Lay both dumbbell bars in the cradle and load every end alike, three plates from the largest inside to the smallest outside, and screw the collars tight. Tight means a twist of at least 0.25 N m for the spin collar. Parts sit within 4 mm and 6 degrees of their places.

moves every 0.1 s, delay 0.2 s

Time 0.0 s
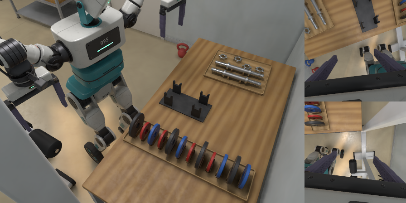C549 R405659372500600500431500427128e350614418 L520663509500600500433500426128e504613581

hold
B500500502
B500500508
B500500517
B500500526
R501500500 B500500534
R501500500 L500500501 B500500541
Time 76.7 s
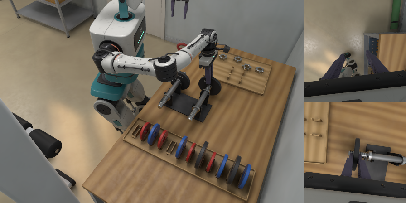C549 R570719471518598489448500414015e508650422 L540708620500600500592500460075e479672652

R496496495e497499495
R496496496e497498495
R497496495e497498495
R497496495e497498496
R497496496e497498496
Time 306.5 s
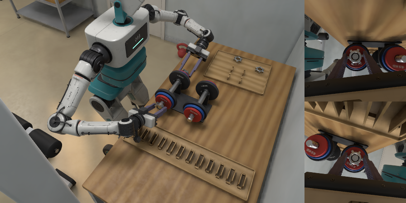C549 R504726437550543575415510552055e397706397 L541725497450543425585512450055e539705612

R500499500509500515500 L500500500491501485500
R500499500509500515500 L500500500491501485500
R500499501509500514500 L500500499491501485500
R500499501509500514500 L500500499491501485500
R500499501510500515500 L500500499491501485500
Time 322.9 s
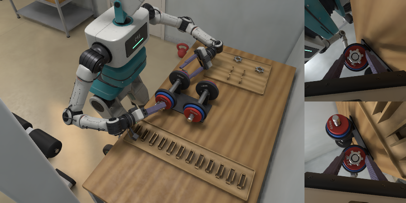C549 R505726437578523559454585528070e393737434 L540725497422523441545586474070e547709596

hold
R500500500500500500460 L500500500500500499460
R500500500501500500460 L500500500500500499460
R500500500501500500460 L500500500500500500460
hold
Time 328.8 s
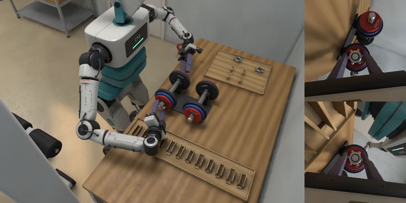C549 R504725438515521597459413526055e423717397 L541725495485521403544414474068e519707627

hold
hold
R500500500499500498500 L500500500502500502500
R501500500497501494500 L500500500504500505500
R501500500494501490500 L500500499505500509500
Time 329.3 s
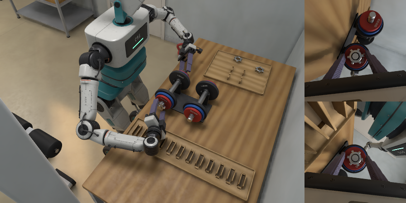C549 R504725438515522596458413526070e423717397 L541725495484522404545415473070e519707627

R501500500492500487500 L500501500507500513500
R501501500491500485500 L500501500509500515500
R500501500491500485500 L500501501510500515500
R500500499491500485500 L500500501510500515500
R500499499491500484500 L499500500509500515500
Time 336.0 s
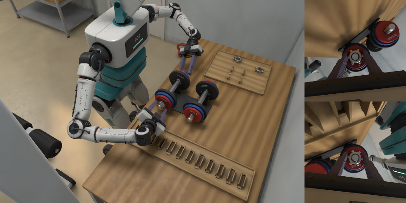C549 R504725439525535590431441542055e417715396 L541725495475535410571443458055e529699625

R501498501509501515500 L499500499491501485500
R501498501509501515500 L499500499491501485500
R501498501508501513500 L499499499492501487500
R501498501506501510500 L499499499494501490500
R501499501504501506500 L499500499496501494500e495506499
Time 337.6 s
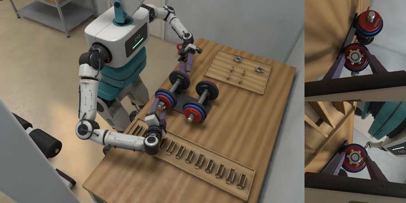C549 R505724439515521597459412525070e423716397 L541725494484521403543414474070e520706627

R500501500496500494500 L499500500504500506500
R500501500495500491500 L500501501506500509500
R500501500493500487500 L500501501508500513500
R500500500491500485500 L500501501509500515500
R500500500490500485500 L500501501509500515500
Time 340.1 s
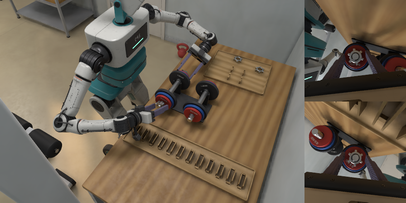C549 R506725438565537567425548546070e392721411 L539726495436537433575550456070e544706604

R501499500491499485500 L499499501509500515500
R501499500491499485500 L499500500509500515500
R500499500491500484500 L499500500509500515500
R500500500491500485500 L500499500509500515500
R500500500492500487500 L500500500508500513500
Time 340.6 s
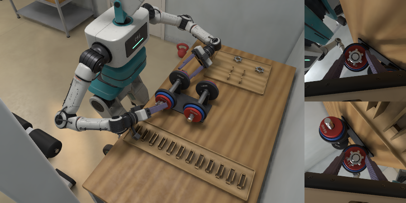C549 R506725438574528561444575534070e389729422 L539725495426528439555577467070e547708598

R501500501494500490500 L500500500506500510500
R501500500497500494500 L500500500504500506500
R500500500
hold
R500499500500500500460 L500500500500499500460
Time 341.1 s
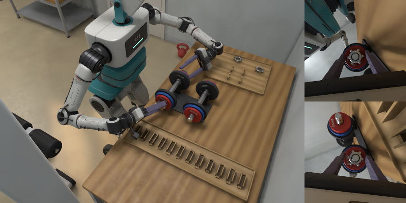C549 R506725438578521559457586527070e389732429 L539725495422522442542587476070e548709595

R500500500500500500460 L500500500500499500460
R500500500500500500460 L500500500500500500460
hold
R500500500500500500460 L500500500500500500460
R500499500500500500490 L500500500500500500490
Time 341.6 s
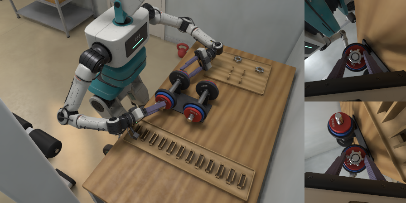C549 R506726438578522559456586526055e389732429 L539725495422522442542587476056e548709595

R500499500500500500490 L500500500500500500490
R500499500501500502490 L500500500498500498490
R500499500503500505500 L500501500496500494500
R500499500506500509500e503496489 L500501500494500490500
R500499500508500513500 L500500500492500487500
R500499500509500515500 L500500500491500486500
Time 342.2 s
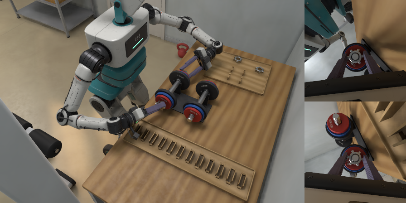C549 R506726438576525560449581531055e389731426 L539725495424525440550582471055e547708597

R500499500509500515500 L500500500491500485500
R500499500509500515500 L500500500491500485500
R499499500509500515500 L500500500491501485500
R499499500509501515500 L500500500491501485500
R499498500509501515500 L500500500491500485500
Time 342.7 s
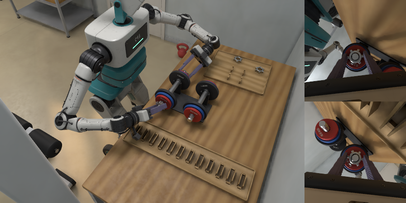C549 R506726438567535565429556543055e392724414 L539725495433535435570558459055e545707602

R500498500509500515500 L500500500490500485500
R500498500509500515500 L500500500490501485500e495493512
R500498500509500514500 L500499500491501485500e495493512
R500498500510501514500 L500499500491501485500
R500498500510501515500 L500499500491501485500
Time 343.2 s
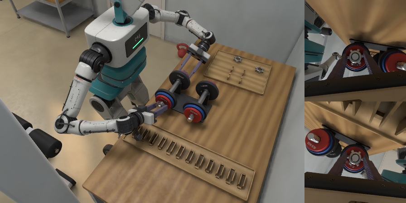C549 R506726439555542572417524550055e397717404 L540726495445542428583527451055e542704609

R500498500510501515500 L500499500490501485500
R499498500509501514500 L500499500490501485500
R499498500509501514500 L500499500491501485500
R499498501510501515500 L500499500491501485500
R500497501510501515500 L500499500491501485500
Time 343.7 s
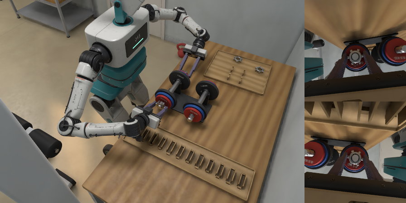C549 R505726439543543580415490551055e404714399 L540726495457543420586492450055e537702616

R500497501510501515500 L500499500491501485500
R499498500509501515500 L500499500491501485500
R500498500509501514500 L500499500491501484500
R500498500509501514500 L500499500491501484500
R500498500510501515500 L500499500491501485500
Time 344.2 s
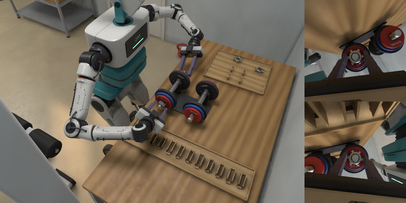C549 R505725439530539587423456547055e412713397 L540725494469539413579459454055e532699622

R500498500510501515500 L500499500491501485500
R500498500509501515500 L500499500491501485500
R500498500509501515500 L500499500491501484500
R500498500509501515500 L500499500491501484500
R501498500509501515500 L500499500491501485500
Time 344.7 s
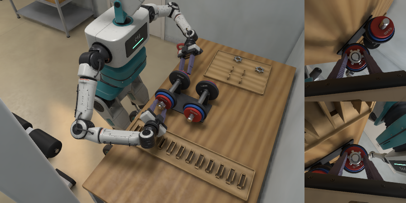C549 R505725439520530593441428536055e419714396 L540725494480530407562430464055e527700626

R501498500508501513500 L500499500492502487500e489511501
R501499500506501510500 L499499500494501489500e492509500
R501499500504501506500 L499500500497501493500
hold
R501499500
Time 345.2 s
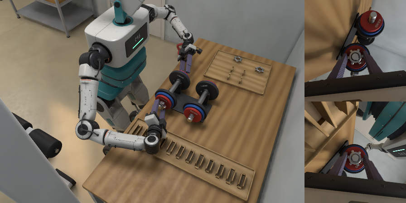C549 R505725439515521597458413525055e423716396 L540725494485521403545414474055e521705627

hold
R500500500500500500500
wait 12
R500500500500500500515 L499500500500501500515
hold
hold
hold
hold
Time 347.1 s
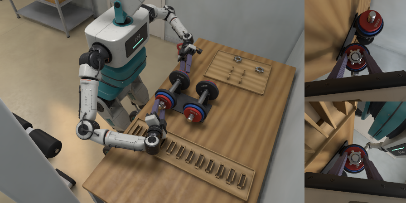C549 R505725439514521597458413525057e424716396 L540725494484521403544414474064e521706627

hold
L501500500501500500500
R500500500498501497500 L501500500502500503500
R501499500496501493500 L500500500504500507500
R501500500493500488500 L500500501507500511500
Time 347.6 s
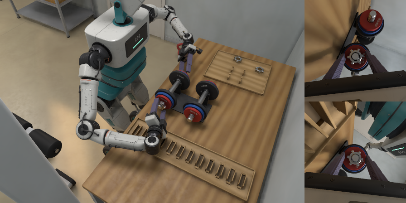C549 R505725439515521597458413526070e423715396 L540725494484522404545415473070e522705627

R501501499491500485500 L500500501509500514500
R500501499491500485500 L500500501509499515500
R500500499491500485500 L500501500509499515500
R500500500491500485500 L500501500509500515500
R501500500491500485500 L499500500509500515500
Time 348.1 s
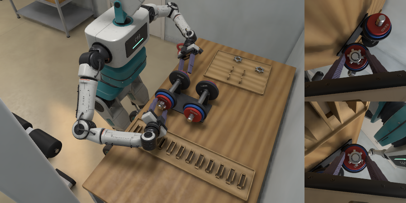C549 R505725439522531593439431538070e418714396 L540725494478531407563432462070e528699625

R501500500491500484500 L499500501509500516500
R500500499491500485500 L500500501509500516500
R500500499491500485500 L499500500509500515500
R500500500491500485500 L499500500509500515500
R500500500491500485500 L499500500509500515500
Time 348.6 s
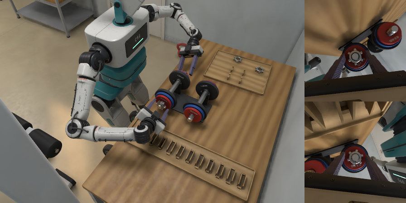C549 R505725439532539586422460548070e411713396 L540725494468539414580462453070e534700621

R501500499491500484500 L499500501510500515500
R501500499492500484500 L500500501510500515500
R501500499491500485500 L499501500509500515500
R500500500491500485500 L499501500509500515500
R500500501491500485500 L499500501509500515500
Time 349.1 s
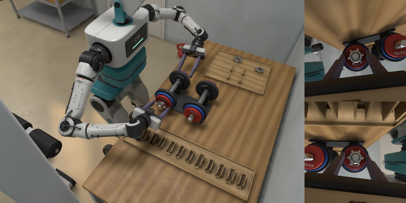C549 R505725439545542579415493552070e402713399 L540725495455543421586496449070e539702614

R500501500491500485500 L499499500509500515500
R500500500491500485500 L499500500509500515500
R501500500491500485500 L499500500509500516500
R501500499491500485500 L500500501509500515500
R501500499491500485500 L500499500509500515500
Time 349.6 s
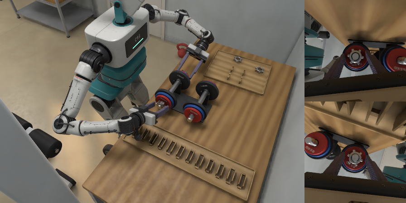C549 R506725439558541571418528550070e395716405 L539726495443541429582530451070e543705607

R500499500491499485500 L500499500509500515500
R500500500491499485500 L500500500509500515500
R501500500491500484500 L499500500509500515500
R501499500491500484500 L499499500510499515500
R500499500491500485500 L499499500510499515500
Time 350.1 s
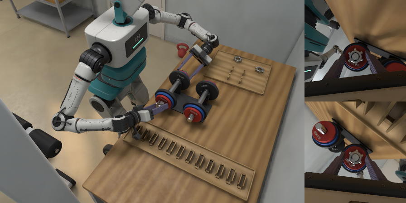C549 R506726438568534564431559542070e389723415 L539725495431534436568561459070e546707601

R501499500491500485500 L500499501509500515500
R501499500492500486500 L500500500508500515500
R500499500493500488500 L500500500507500512500
R500500500495500492500 L499500500505500508500
R500500500497500496500 L500500500503500504500
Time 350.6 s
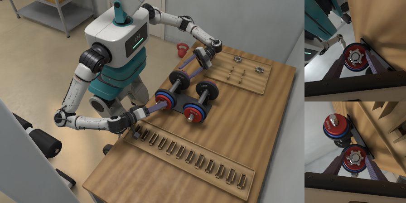C549 R506725438577524559451582530070e387730426 L539725495423524441547584473070e548708596

L500500500
hold
R500500500501500500460 L500500500500500500460
R500500500500500500460 L500500500500500500460
R500500500500500500460 L500500500500500500460
